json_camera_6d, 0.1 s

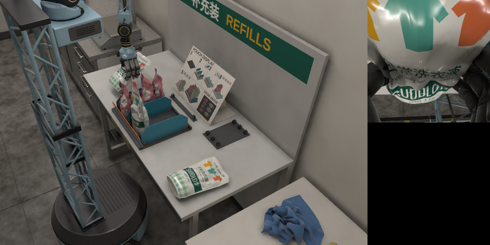R -338 -305 2143, -1 83 56, 55 48 -69, 84, tips 0 -62 175, 30 48 178, 0 45 178, -30 44 179. Camera 1301, 0 -75 -66
{"arm": {"position": [-0.338, -0.305, 2.143], "rotation": [0.838, -0.298, 0.457, 0.546, 0.475, -0.690], "gripper": 0.084, "thumb": [0.000, -0.062, 0.175], "index": [0.030, 0.048, 0.178], "middle": [0.000, 0.045, 0.178], "ring": [-0.030, 0.044, 0.179]}}

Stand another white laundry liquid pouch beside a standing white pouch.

{"arm": {"position": [-0.326, -0.321, 2.140], "rotation": [0.840, -0.382, 0.386, 0.538, 0.487, -0.688], "gripper": 0.069, "thumb": [0.000, -0.050, 0.175], "index": [0.030, 0.042, 0.178], "middle": [0.000, 0.039, 0.177], "ring": [-0.030, 0.036, 0.177]}}
